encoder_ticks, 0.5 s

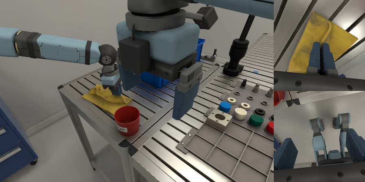R joints 104 9 -84 93 104 -97 85, 508 60 306, 0 0 -100, 0 -100 0, 94. L joints 96 52 -110 90 90 -70 -25, 658 391 63, 10 0 -99, -89 -45 -9, 4. Torso joints 254. Camera 351 -69 456, 55 59 -59, 70 -71 -6
3232,2153,1090,3103,3235,943,3017,94,3137,2645,796,3077,3067,1252,1759,4,254

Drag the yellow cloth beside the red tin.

3232,2153,1090,3103,3235,943,3017,94,3127,2701,785,3244,2858,1330,2133,6,254
